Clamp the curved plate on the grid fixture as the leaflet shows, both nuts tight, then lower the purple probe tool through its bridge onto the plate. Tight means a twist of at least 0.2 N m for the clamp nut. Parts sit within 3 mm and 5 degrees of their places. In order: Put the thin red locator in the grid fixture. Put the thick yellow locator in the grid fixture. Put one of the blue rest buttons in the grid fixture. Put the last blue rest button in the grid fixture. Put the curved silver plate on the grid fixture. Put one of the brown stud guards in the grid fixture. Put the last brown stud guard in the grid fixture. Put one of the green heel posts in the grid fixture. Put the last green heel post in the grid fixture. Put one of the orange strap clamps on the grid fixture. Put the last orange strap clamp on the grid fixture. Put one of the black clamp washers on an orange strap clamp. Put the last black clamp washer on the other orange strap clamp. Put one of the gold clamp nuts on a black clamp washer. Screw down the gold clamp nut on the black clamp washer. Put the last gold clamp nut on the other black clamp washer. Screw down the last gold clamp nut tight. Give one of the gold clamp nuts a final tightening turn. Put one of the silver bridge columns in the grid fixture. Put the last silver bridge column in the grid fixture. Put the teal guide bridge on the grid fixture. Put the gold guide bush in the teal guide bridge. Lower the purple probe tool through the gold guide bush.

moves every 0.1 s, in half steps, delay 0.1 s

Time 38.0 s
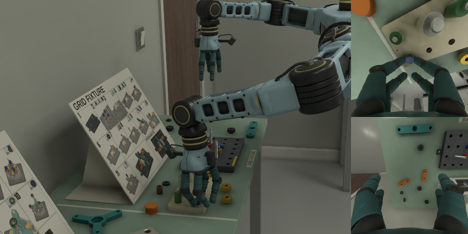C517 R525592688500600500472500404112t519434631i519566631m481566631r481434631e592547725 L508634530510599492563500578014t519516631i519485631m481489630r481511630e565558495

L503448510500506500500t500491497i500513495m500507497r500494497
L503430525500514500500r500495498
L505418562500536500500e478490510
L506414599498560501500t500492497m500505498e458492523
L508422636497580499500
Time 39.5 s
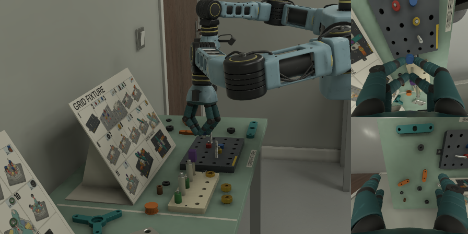C517 R525592688500600500472500404112t519434631i519566631m481566631r481434631e592547725 L511615599493599487584499446013t519515631i519486631m481494628r481506628e533560532

L507566556503534501500
L505554524503516501500
L501538506
L502524499
L501514497
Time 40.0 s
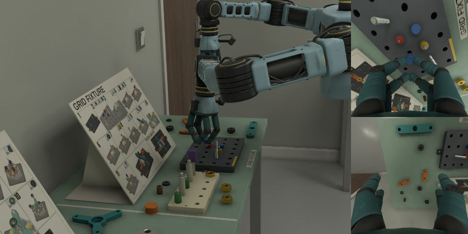C517 R525592688500600500472500404112t519434631i519566631m481566631r481434631e592547725 L512627613490599490567499425013t519515631i519486631m481494628r481506628e531565543

hold
hold
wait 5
L501500497
hold
hold
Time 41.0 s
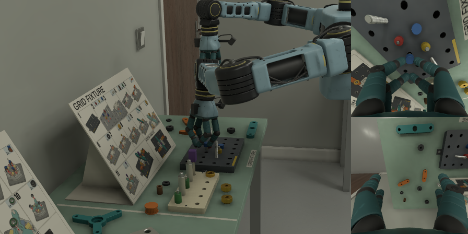C517 R525592688500600500472500404112t519434631i519566631m481566631r481434631e592547725 L512629612490599491567500425013t519515630i519486631m481494628r481506628e531565543

L501502497
L498506496
L498510496
L499514498
L501514497
L502510499
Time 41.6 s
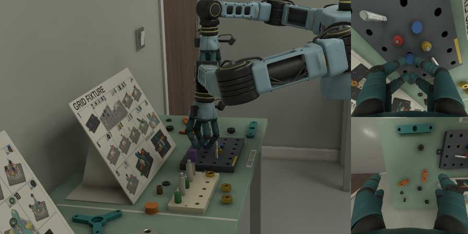C517 R525592688500600500472500404112t519434631i519566631m481566631r481434631e592547725 L511630612490599490567500425013t519515630i519486631m481494628r481506628e531566542

hold
hold
hold
L502504499
L502508499
L502510499
